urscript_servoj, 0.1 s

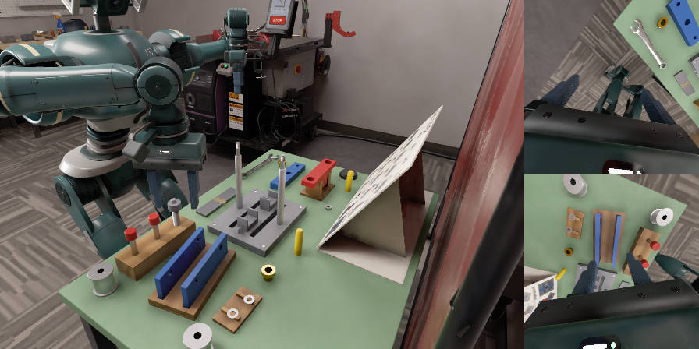R joints 107 44 -100 87 -78 92 -78, 512 -245 199, 0 0 -100, -86 -51 0, 52. L joints 108 95 -74 141 -63 112 -97, 227 334 242, 0 0 -100, 52 -86 0, 110. Torso joints 353. Base. Camera 897 -572 522, -47 74 -49, 84 54 1
servoj([1.8593, 0.7732, -1.7452, 1.5214, -1.3657, 1.6131, -1.3675]) # right
rq_move(134) # right
servoj([1.8904, 1.6569, -1.2934, 2.4685, -1.0996, 1.9468, -1.6983]) # left
rq_move(0) # left
set_torso([0.353])
set_base([0.000, 0.000, 0.0000])

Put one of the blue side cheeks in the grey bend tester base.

servoj([1.8173, 0.7484, -1.7614, 1.4382, -1.3882, 1.5766, -1.2893]) # right
rq_move(147) # right
servoj([1.8435, 1.7939, -1.3306, 2.4597, -1.2011, 1.9257, -1.7935]) # left
